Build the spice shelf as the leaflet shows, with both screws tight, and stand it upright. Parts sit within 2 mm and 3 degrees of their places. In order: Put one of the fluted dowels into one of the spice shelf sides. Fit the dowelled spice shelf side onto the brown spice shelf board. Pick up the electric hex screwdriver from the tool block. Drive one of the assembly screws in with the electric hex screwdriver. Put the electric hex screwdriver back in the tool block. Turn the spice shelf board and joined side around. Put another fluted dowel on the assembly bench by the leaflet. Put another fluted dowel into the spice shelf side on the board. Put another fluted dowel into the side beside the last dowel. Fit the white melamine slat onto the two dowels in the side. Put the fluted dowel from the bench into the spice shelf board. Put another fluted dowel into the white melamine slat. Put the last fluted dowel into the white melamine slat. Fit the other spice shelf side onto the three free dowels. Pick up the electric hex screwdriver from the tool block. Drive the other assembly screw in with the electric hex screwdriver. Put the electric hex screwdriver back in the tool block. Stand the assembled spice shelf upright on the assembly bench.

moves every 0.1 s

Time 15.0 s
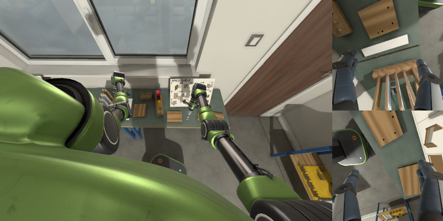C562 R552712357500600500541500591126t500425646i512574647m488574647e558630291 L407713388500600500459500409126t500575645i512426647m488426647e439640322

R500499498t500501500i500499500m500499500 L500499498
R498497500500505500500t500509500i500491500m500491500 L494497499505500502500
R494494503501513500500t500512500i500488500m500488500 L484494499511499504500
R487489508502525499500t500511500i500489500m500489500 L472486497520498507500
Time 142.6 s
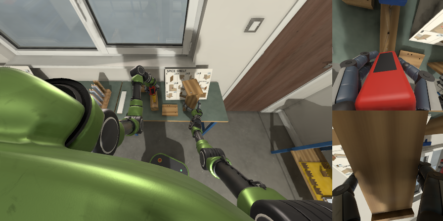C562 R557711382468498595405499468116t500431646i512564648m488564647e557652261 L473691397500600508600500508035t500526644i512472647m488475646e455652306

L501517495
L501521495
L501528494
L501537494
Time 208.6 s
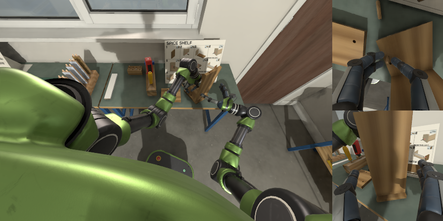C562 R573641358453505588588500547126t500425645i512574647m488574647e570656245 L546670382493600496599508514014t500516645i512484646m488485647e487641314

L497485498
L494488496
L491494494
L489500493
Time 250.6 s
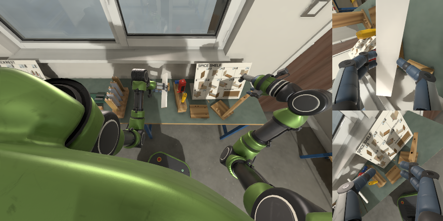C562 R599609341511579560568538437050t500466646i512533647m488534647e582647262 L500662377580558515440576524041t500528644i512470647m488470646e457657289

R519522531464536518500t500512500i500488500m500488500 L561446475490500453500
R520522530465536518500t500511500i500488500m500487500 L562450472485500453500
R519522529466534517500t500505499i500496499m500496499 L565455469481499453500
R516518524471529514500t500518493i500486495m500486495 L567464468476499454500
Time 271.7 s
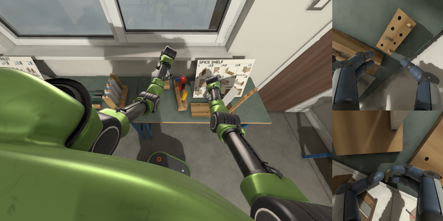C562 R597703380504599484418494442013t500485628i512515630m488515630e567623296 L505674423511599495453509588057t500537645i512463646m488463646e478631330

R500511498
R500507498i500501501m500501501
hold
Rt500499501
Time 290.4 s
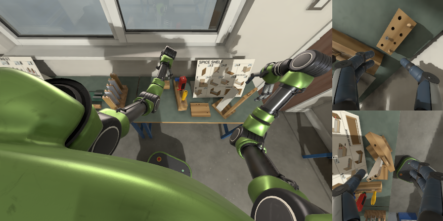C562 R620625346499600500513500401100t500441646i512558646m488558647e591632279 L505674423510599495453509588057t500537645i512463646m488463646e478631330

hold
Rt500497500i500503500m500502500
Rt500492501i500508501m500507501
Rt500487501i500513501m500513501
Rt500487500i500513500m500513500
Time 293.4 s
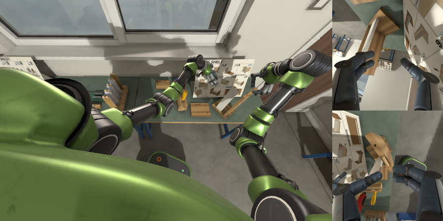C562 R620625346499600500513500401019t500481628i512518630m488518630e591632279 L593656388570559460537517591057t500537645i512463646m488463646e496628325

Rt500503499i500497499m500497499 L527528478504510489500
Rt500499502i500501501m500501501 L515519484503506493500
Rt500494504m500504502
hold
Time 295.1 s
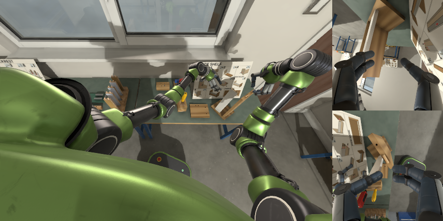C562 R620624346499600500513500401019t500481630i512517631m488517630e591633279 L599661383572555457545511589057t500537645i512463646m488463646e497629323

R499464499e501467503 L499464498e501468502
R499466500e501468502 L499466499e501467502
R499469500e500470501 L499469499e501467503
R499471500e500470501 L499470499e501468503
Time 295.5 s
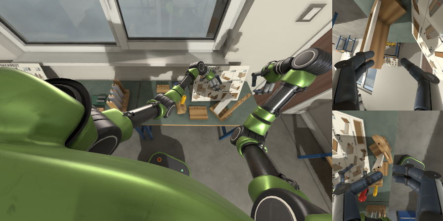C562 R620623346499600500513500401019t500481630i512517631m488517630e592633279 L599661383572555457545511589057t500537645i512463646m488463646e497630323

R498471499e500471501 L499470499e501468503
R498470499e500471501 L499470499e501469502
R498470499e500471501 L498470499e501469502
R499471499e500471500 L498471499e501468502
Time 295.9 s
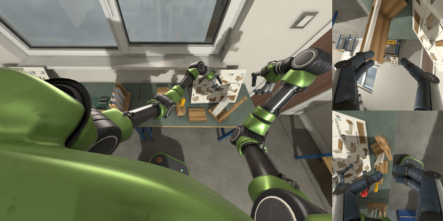C562 R620623346499600500513500401019t500481630i512517631m488517630e592632279 L599660383572555457545511589057t500537645i512463646m488463646e497629323

R499469499e500470501 L498469499e501467503
R499470499e500470500 L499469499e501467503
R499470499e500470501 L499469499e501467503
R499470499e500470501 L499470499e501468503
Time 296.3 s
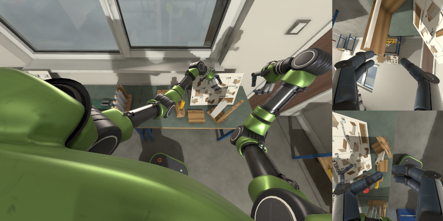C562 R620623346499600500513500401019t500481630i512517631m488517630e592633279 L598660383572555457545511589057t500537645i512463646m488463646e497630323

R499473499e499472500 L499473499e501468503
R499478499e498475498 L499478499e501469503
R499485499e498483498 L499485499e501477503
hold
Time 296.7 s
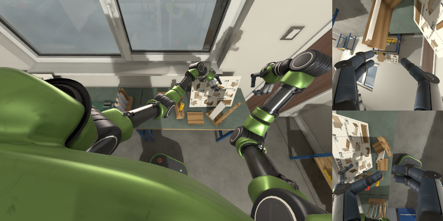C562 R620625346499600500513500401019t500481630i512517631m488517630e591633279 L599662383572555457545511589057t500537645i512463646m488463646e497629323

hold
hold
hold
R499509500500493499500 L510498494
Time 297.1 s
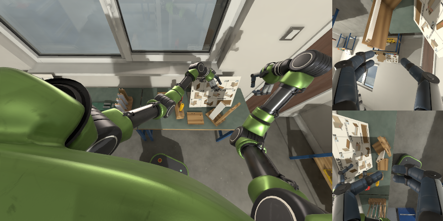C562 R620625346499600500513500401019t500481630i512517631m488517630e591632278 L599662383572555457545511589057t500537645i512463646m488463646e497628323

R500523501500484499500 L522498488
R503543503500471498500 L542498480
R506558505500460497500 L554498475
R508571506500452496500 L555498475
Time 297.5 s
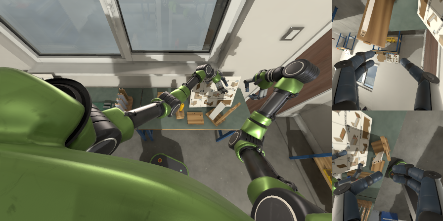C562 R622638347502600499543498410019t500481630i512518631m488517630e591635275 L612662378572554457545511589057t500537645i512463646m488463646e504624322

R508575506500450496500 L545498479
R506571505500453496500 L527498486
R504562505501460497500 L512498492500500499500
R501551503501472498500
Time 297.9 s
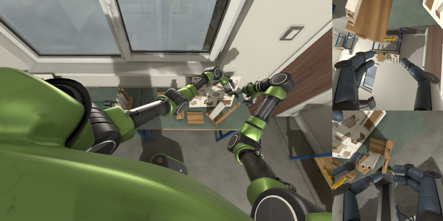C562 R624661349506600501581496441019t500481630i512518631m488517630e589638272 L621662374572554457545511589057t500537645i512463646m488463646e510617322

R500541502501484499500
R500533500
R500527499500497499500
R499518499
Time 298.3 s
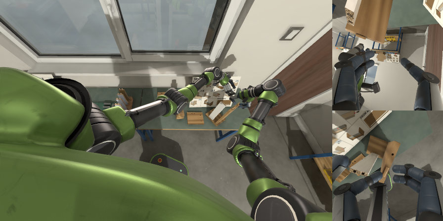C562 R625672349507600502586495450019t500481630i512518631m488517630e589639271 L621662373572554457545511589057t500537645i512463646m488463646e511617322

R498510499
hold
hold
hold
hold
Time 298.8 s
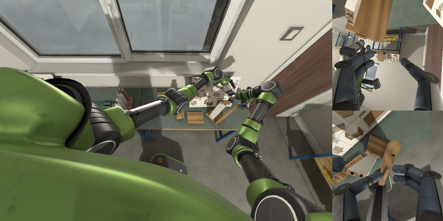C562 R624674349507600502586495450019t500481630i512518631m488517630e588640270 L621662374572554457545511589057t500537645i512463646m488463646e511617322

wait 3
R498498500
hold
hold
R498503499501500501500
R498508498502500501500
R498511498
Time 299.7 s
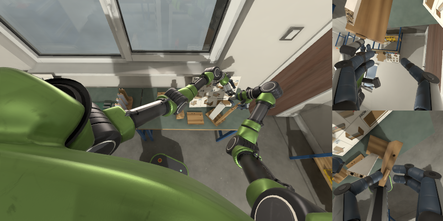C562 R624675349506600503586496450019t500481630i512518631m488517630e588640270 L621662374572554457545511589057t500537645i512463646m488463646e511617322

R498510499501500501500
R499506500
hold
hold
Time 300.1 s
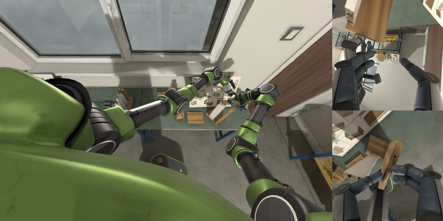C562 R624678349505600503586497450019t500481630i512518631m488517630e588641269 L621662374572554457545511589057t500537645i512463646m488463646e511617322

hold
R498499499
hold
hold
hold
R499500499
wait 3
Rt500504500i500496500m500496500
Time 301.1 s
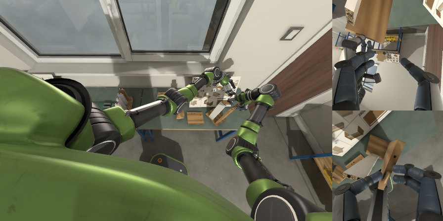C562 R624678349505600503586497450019t500481630i512518631m488517630e588641269 L621662374572554457545511589057t500537645i512463646m488463646e511617322

Rt500505500i500495500m500495500
Rt500505500i500495500
Rt500505500i500495500m500495500
Rt500505500i500495500m500495500
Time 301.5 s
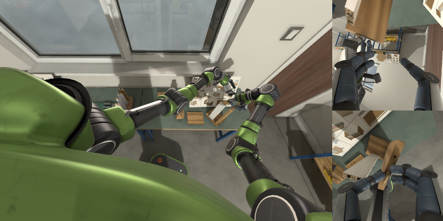C562 R624678349505600503586497450009t500487630i512513631m488513630e588641269 L621662374572554457545511589057t500537645i512463646m488463646e511617322

Rt500505500i500495500m500495500
Rt500505500i500495500m500495500
Rt500505500i500495500m500495500
Rt500501500i500499500m500499500
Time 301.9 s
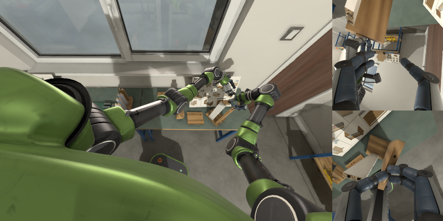C562 R624678349505600503586497450000t500492630i512507631m488508631e588641269 L621662374572554457545511589057t500537645i512463646m488463646e511617322

Rt500502498i500499499m500498498
Rt500503497i500499498
Rt500504498i500498499m500496498
Ri500498499
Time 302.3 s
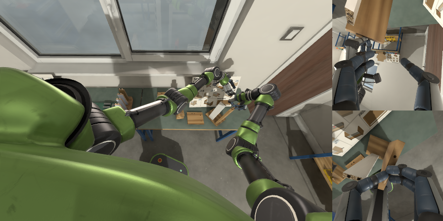C562 R624678349505600503586497450000t500493629i512505630m488509631e588641269 L621662374572554457545511589057t500537645i512463646m488463646e511617322

Rm500495498
hold
hold
R499497499
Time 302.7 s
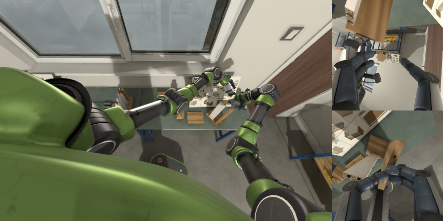C562 R624678349505600503586497450000t500493630i512505629m488509631e588641269 L621662374572554457545511589057t500537645i512463646m488463646e511617322

R498495499
R498494499
R498493499
R499492500
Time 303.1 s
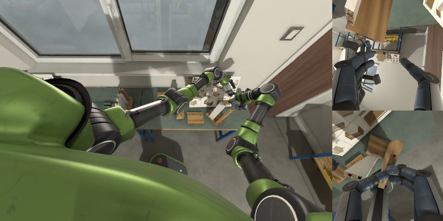C562 R624677349505600503586497450000t500493630i512505629m488509631e588641269 L621662374572554457545511589057t500537645i512463646m488463646e511617322

R499492500
hold
hold
hold
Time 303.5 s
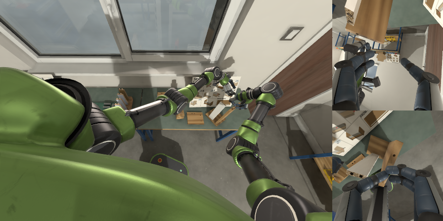C562 R624675349505600503586497450000t500493630i512505629m488509631e588640269 L621662374572554457545511589057t500537645i512463646m488463646e511617322

hold
R498495499505499494500
R497492499510498487500
R496489498516497481500
R495487497519497477500
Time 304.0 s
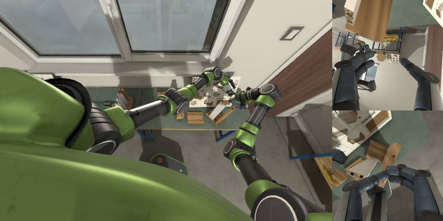C562 R624673349515598512587492451000t500493630i512505629m488509631e584644265 L621662373572554457545511589057t500537645i512463646m488463646e511617322

R495487496521496475500 L497498498
R494488496522496474500
R494490497522496473500
R494492496522496473500
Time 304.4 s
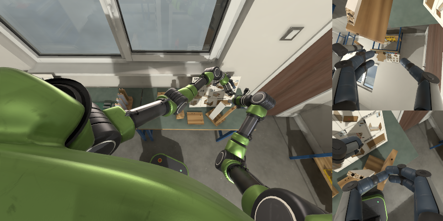C562 R624670349540585535585480451000t500493630i512505629m488509631e574653253 L621662374572554457545511589057t500537645i512463646m488463646e511617322

R494494496522496473500
R493495495522496473500t500502499m500494497
R493497495522496473500
R492499494522496473500
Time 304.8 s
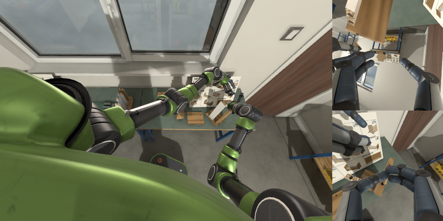C562 R623668349560560554579467448000t500493630i512505629m488508631e564658238 L621662374572554457545511589057t500537645i512463646m488463646e511617322

R492501494522496473500
R493503494522495473500
R492505494522495473500
R493507493522496473500
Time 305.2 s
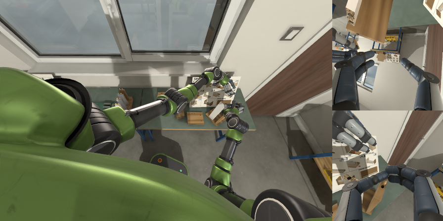C562 R621668348569526568571458444000t500493630i512504629m488508631e556660224 L621662374572554457545511589057t500537645i512463646m488463646e511617323

R493508493521497475500
R495508493518498479500
R497506494512499485500
R499504496
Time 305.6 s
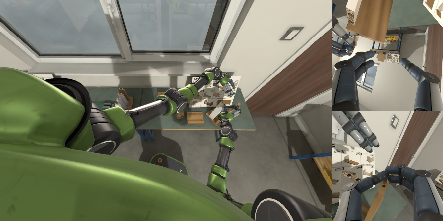C562 R619669347569495572563454437000t500493630i512504629m488507631e553660218 L621662374572554457545511589057t500537645i512463646m488463646e511617323

hold
hold
hold
hold
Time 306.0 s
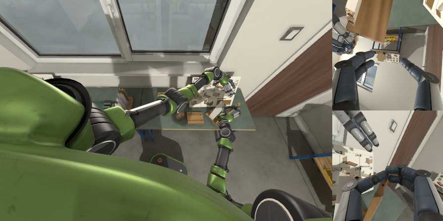C562 R619670347569491572561453436000t500493630i512504629m488507631e553660217 L621662374572554457545511589057t500537645i512463646m488463646e511617323

R499499500503499499500
R499499499506499498500
R499499499509499497500
R499500498509499497500
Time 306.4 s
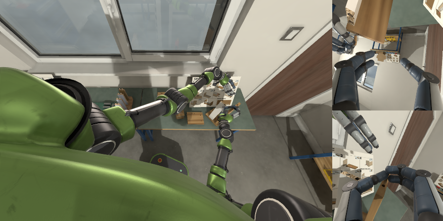C562 R619670347568486572561456434000t500492630i512504629m488507631e553660218 L621662374572554457545511589057t500537645i512463646m488463646e511617323

R499501498510499497500
R500502498510499497500
R500502498510499497500
R500502498509499496500
